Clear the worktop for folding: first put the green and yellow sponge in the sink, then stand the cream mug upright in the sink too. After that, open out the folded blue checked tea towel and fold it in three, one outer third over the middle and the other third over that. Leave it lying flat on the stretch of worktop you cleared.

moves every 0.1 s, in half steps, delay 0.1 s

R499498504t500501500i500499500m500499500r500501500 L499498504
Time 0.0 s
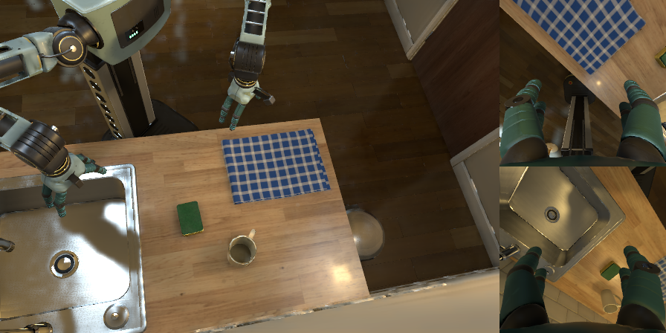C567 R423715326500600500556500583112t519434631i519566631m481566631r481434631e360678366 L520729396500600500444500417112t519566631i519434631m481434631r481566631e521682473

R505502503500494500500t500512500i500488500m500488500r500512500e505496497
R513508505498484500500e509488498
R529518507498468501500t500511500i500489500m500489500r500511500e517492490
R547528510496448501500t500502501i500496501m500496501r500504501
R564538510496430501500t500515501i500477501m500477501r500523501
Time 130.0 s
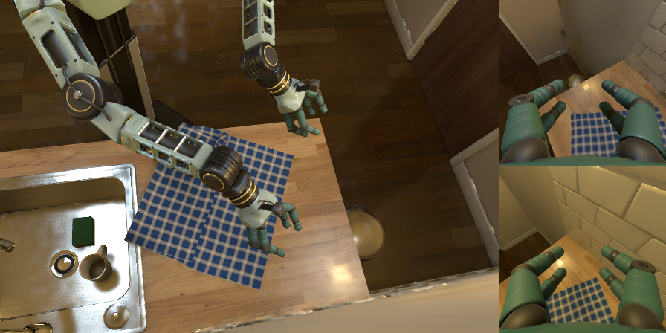C567 R542699296566561455444500417051t519466631i519534631m481534631r481466631e439669359 L564699371572565474465501406052t519534631i519466631m481466631r481534631e514652461

hold
hold
R496498507 L498498508
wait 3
R497498505
R497500505 L499502506
R497506505e505510503 L497508505e497510497
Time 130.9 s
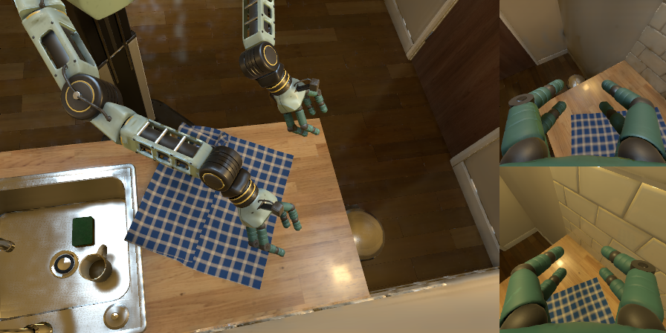C567 R542699296566561455444499417051t519466631i519534631m481534631r481466631e438669358 L564699371572564474465501406052t519534631i519466631m481466631r481534631e514652462

R497516505e505520505 L497518505e499520498
R497528505e507532504 L499528506e495532497
R499538506e507540504 L499536504e497542495
R499548506e507550504 L499548504e495554495
R499556506e507558504 L499556504e497564497
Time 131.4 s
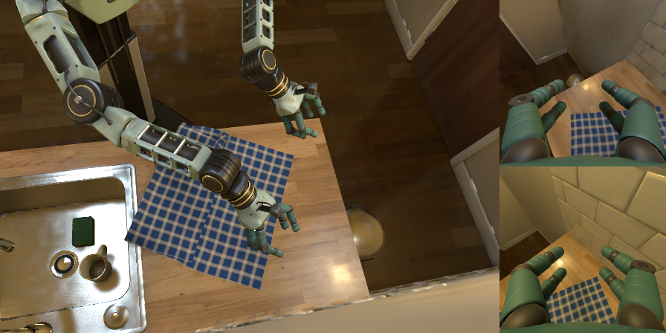C567 R542704296566561455444499417051t519466631i519534631m481534631r481466631e438674358 L564704371572564474465501406052t519534631i519466631m481466631r481534631e514656462

R497564505e507562506 L499566506e497570497
R497570505e507562506 L499572506e497572495
R497564505e507560506 L499566506e495568495
R499560506e507556506 L499560504e495564495
R499554506e507556504 L499554504e497560497
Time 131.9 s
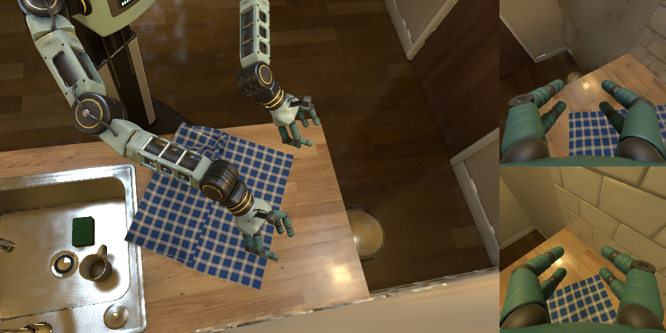C567 R542717296566561455444499417051t519466631i519534631m481534631r481466631e438687359 L564717371572564474465501406052t519534631i519466631m481466631r481534631e514669461

R499558504e507556504 L499558506e497562497
R497558503e507558504 L499558506e497564497
R497558503e507558504 L499560506e497564497
R497556505e505560503 L499558504e497564497
R497556505e505558503 L499558504e497564497
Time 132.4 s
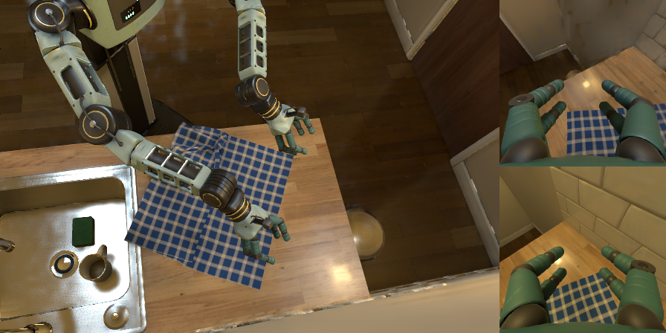C567 R542730296566561455444500417051t519466631i519534631m481534631r481466631e438699359 L564730371572564474465501406052t519534631i519466631m481466631r481534631e514681461

R497556505e505558503 L497558503e497564497
R499556504e507558504 L497558503e497564497
R499556504e507558504 L499556504e497562497
R499556506e507558504 L499556504e497562497
R499558506e505558503 L499558506e497562497
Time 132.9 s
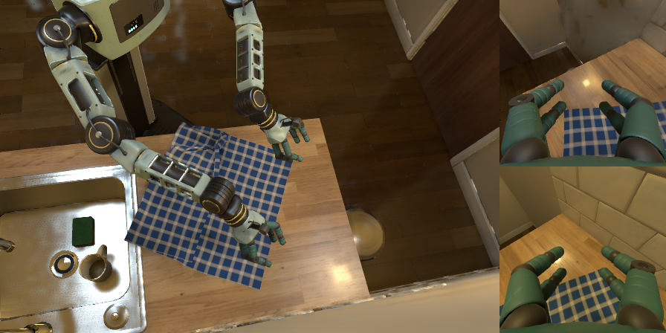C567 R542742296566561455444500417051t519466631i519534631m481534631r481466631e438711359 L564742371572564474465501406052t519534631i519466631m481466631r481534631e514694461

R497556505e505558503 L499556506e499562498
R497554503e505558503 L499556506e499562498
R497554503e505558503 L499554504e497562497
R499554504e505558503 L499556504e497564497
R499556504e505558503 L499556504e497564497
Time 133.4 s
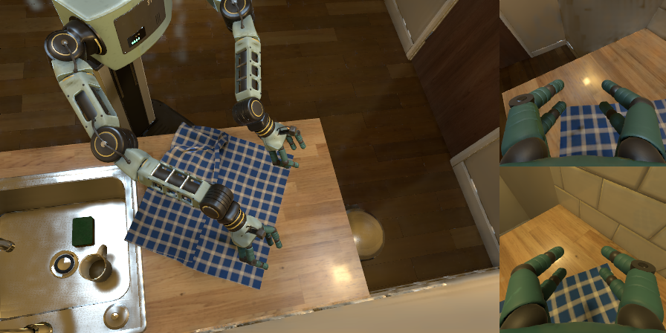C567 R542754296566561455444499417051t519466631i519534631m481534631r481466631e438724359 L564754371572564474465501406052t519534631i519466631m481466631r481534631e514706461

R499556506e505558503 L499558504e497564497
R497554505e505558503 L499554504e497562497
R497546503e505554503 L499546504e497556497
R497536503e505544503 L499536504e499548498
R499524504e505532505 L499526506e501534496
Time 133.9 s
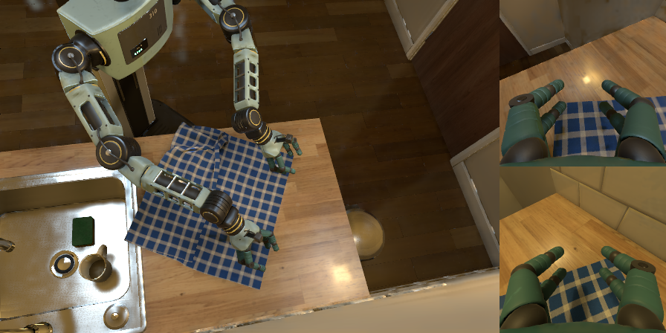C567 R542766296566561455444499417051t519466631i519534631m481534631r481466631e438736359 L564766371572564474465501406052t519534631i519466631m481466631r481534631e514718461

R499512506e505516503
hold
L499502504
R497500503
hold
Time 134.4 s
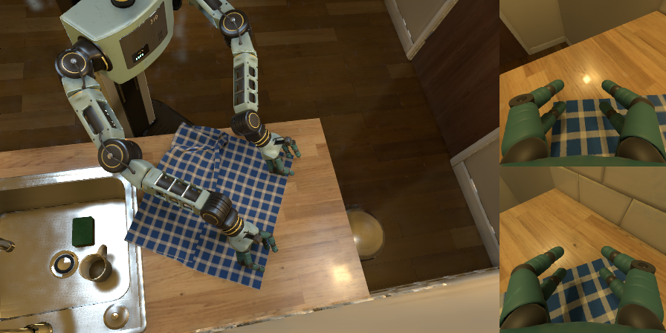C567 R542769297566561455444499417051t519466631i519534631m481534631r481466631e438740358 L564769371572564474465501406052t519534631i519466631m481466631r481534631e514722462

hold
hold
L473484510501506504500
L447472516502510507500
L412466521506516510500
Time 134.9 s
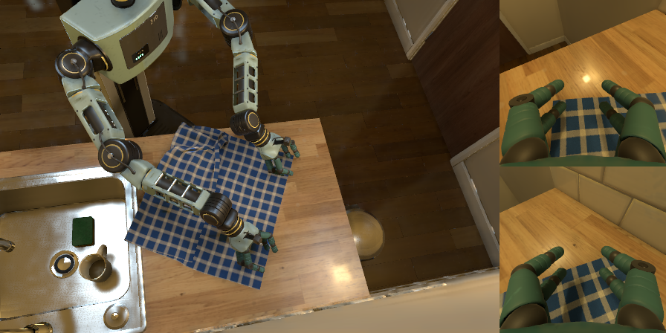C567 R542770296566561455444500417051t519466631i519534631m481534631r481466631e438740358 L562769372571565473464501407052t519534631i519466631m481466631r481534631e514722462

L387472525510518511500
L368482525514520510500
L359492527518520509500
L357498526518520509500
L357500526520520509500
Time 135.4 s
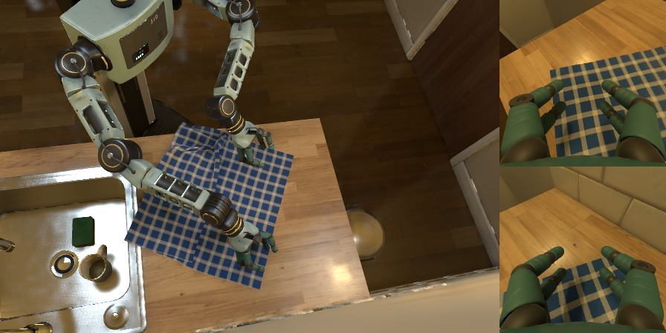C567 R542769296566561455444499417051t519466631i519534631m481534631r481466631e438740359 L537764376563571469451505413052t519534631i519466631m481466631r481534631e519714467

L357500526520520509500
L355500526521520507500
L355500526519520507500
L360504525519518507500
L377520521515514506500
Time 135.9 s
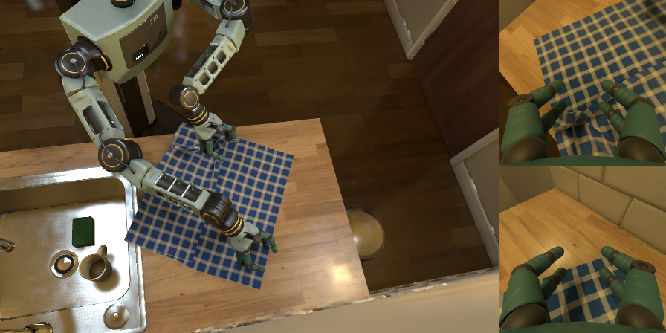C567 R542769296566561455444499417051t519466631i519534631m481534631r481466631e438740359 L508765381555578471439514422052t519534631i519466631m481466631r481534631e514710464

L401538517511510505500
L440550518507506504500
L476548521
L515532531
L540516539
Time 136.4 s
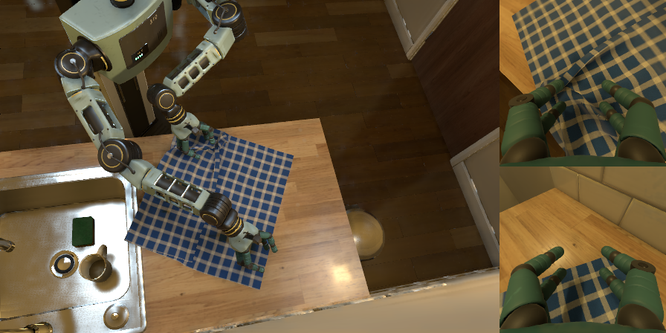C567 R542770296566561455444500417051t519466631i519534631m481534631r481466631e439740359 L492773384551581473434517427052t519534631i519466631m481466631r481534631e509712459

L557506545
L561502546
L563500545
L564500543
L566500541
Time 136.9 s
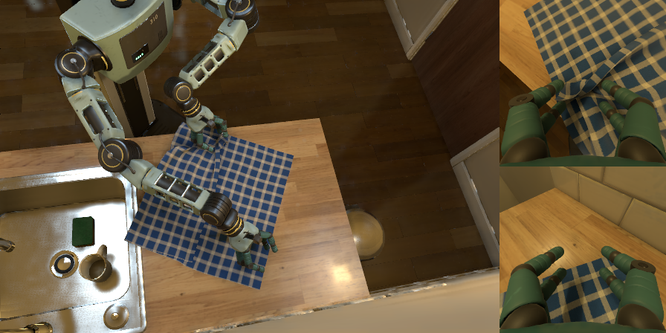C567 R542769296566561455444499417051t519466631i519534631m481534631r481466631e438740359 L504774393551582473434517427052t519534631i519466631m481466631r481534631e518712467

L569500538
L569498536
L570498534
L570494532
L572490526
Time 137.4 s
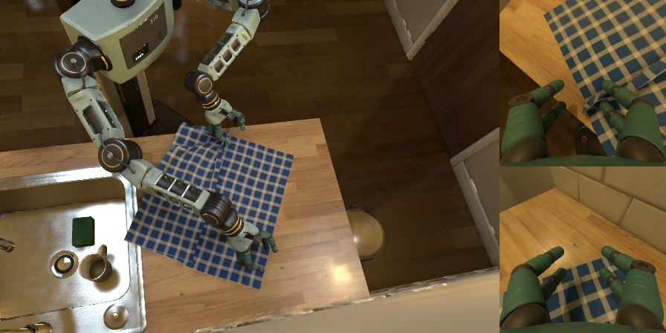C567 R542770296566561455444499417051t519466631i519534631m481534631r481466631e438740359 L518774400551582473434517427052t519534631i519466631m481466631r481534631e526711479

L574472508
L577458488497496497500
L584460459489488493500
L592476436482480491500
L599492417476472488500
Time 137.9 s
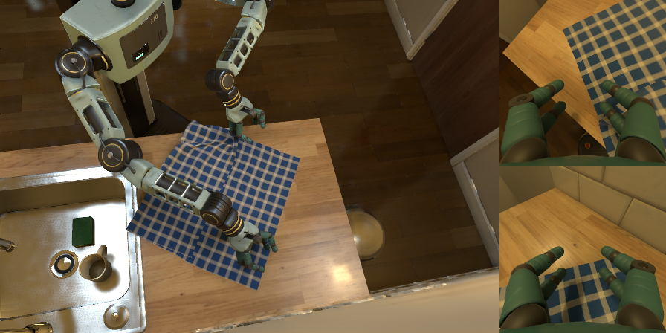C567 R542769297566561455444499417051t519466631i519534631m481534631r481466631e438740359 L535768398553580473437516424052t519534631i519466631m481466631r481535631e529710485

L601502408473468485500
L602506404471466483500
L600506405471468483500
L587506416473472485500
L570504433477476486500
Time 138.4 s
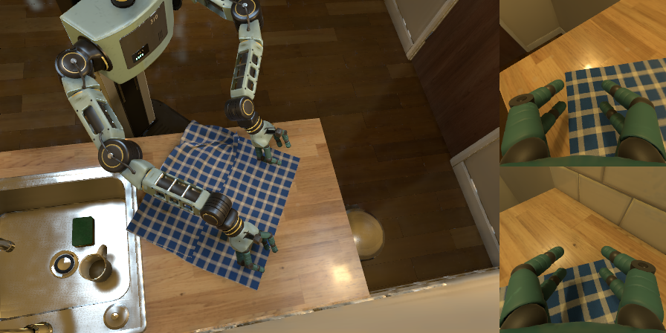C567 R542770296566561455444499417051t519466631i519534631m481534631r481466631e438740358 L557769378566570473457506410052t519534631i519466631m481466631r481535631e522717471

L543502459482484489500
L521498483
hold
L500498502
hold
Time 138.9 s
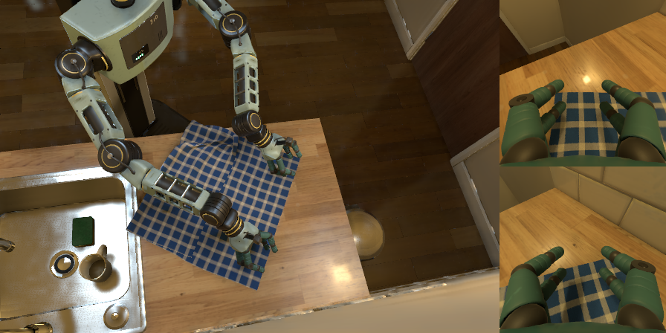C567 R542769296566561455444499417051t519466631i519534631m481534631r481466631e438740358 L565769371572564474466500406052t519534631i519466631m481466631r481535631e514723461

hold
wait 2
R499502504499500498500 L505504503498506500500
R501506504497500495500 L512510501499510498500
R501516502495500495500 L519518499498516493500
R501522502496500493500 L521524497496518493500
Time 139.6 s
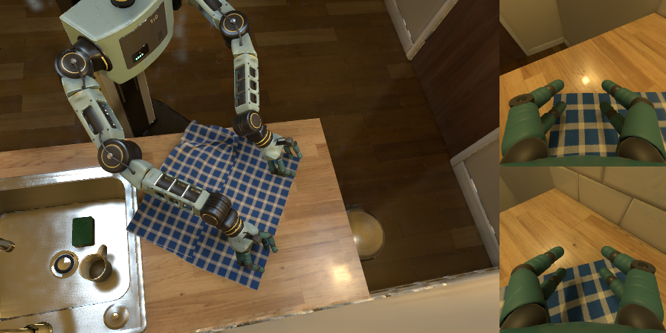C567 R542770296566560455444500417051t519466631i519534631m481534631r481466631e438741358 L566770371572564471463500407052t519534631i519466631m481466631r481535631e514723462

R500524502 L517524498498516493500
R499520504 L510522500
L503514503499506498500
hold
hold
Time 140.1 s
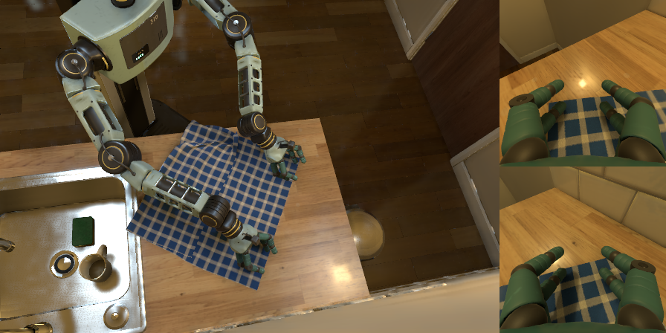C567 R543774296568557454444500417051t519466631i519534631m481534631r481466631e437743359 L569775369571560464455500411052t519534631i519466631m481466631r481535631e516726464

R499498504
hold
hold
hold
L499498504
hold
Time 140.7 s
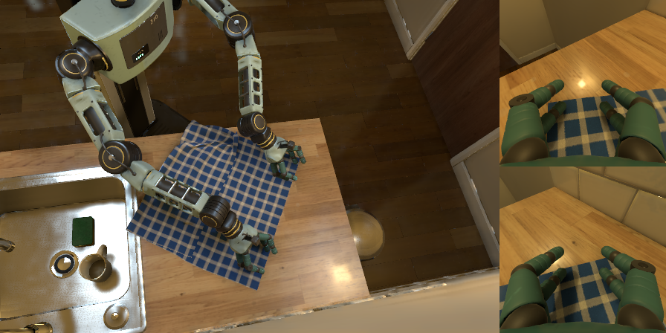C567 R543775296568557454444500417051t519466631i519534631m481534631r481466631e438743359 L569775369571560463454500411052t519534631i519466631m481466631r481535631e517726464

L499500504
R497500503 L499502504498500501500
R497502503 L499504504
hold
R499502506 L499504504
R499502506
R499502506 L499504504
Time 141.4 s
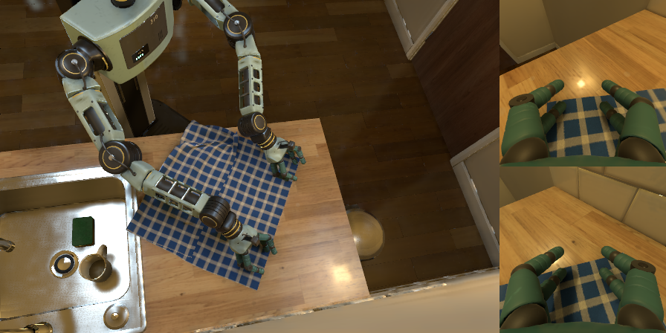C567 R543775296568557454444500417051t519466631i519534631m481534631r481466631e438743359 L569776369571560463454499411052t519534631i519466631m481466631r481535631e517726464

Rt500505500i500495500m500495500r500505500 L499504504t500495500i500505500m500505500r500495500
R499500506 L498504501
R500500506t500505500i500495500m500495500r500505500 L498504500t500495500i500505500r500495500
R500500508t500505500i500495500m500495500r500505500 L497504497t500495500i500505500m500505500r500495500
R500500508t500505500i500495500m500495500r500506500 L497502497t500495500i500505500r500495500
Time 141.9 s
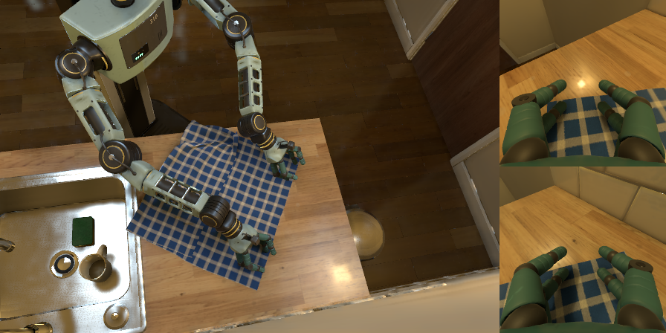C567 R543776296568557454444500417043t519471631i519530631m481530631r481471631e438744359 L569776369571560463454499411043t519529631i519470631m481467631r481531631e517727464

R500498508t500505500i500495500m500495500r500506500 L497502497t500495500i500505500r500495500
R500498508t500505500i500495500m500495500r500506500 L497502497t500495500i500505500m500499500r500494500
R500498508t500505500i500495500m500495500r500506500 L497502497t500495500i500505500m500499500r500494500
R500498508t500505500i500495500m500495500r500506500 L497502497t500495500i500505500r500494500
R500498508t500505500i500495500m500495500r500506499 L497502497t500495500i500505500r500494500
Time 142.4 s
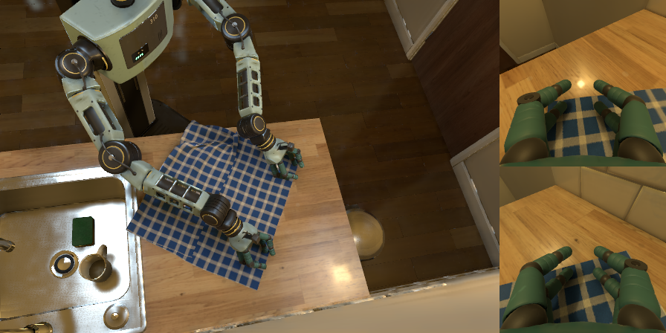C567 R543776298568557454444500417028t519478631i519523631m481523631r481478632e437744359 L569776368571560463454499411029t519522631i519477631m481467631r481525631e515727463

R500498508t500505500i500495500m500495500r500506499 L499502498t500495500i500505500m500501500r500494500
R502498509t500504500i500495500m500495500r500506500 L499502498t500495500i500505500m500501500r500494499
Rt500505500i500495500m500495500r500505500 L498502500t500495500i500504500m500501500r500494499
R502498509t500505500i500495500m500495500r500505500 L496502499t500495500i500504500m500501500r500494500
R500498508t500505500i500495500m500495500r500506500 L496502499t500495500i500504500m500501500r500495500
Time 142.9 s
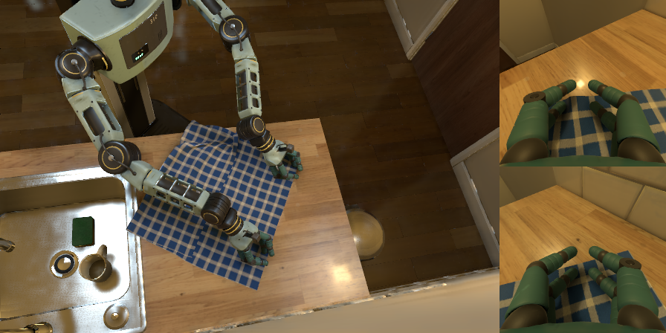C567 R543776299568557454444500417014t519486631i519516631m481516631r481485631e437744359 L568776367571560463454499411014t519514631i519484631m481466631r481518631e514728461

R500500510t500505500i500495500m500495500r500505500 L497502497t500495500i500504500m500501500r500495500
R500500508t500505500i500495500m500495500r500505500 L497502497t500495500i500504500m500501500r500495500
R500500508t500505500i500495500m500495500r500506500 L497502497t500495500i500504500m500501500r500495500
R502500509t500505500i500495500m500495500r500506500 Lt500495500i500504500m500501500r500495500
Rt500505500i500495500m500495500r500506500 Lt500495500i500504500r500495500
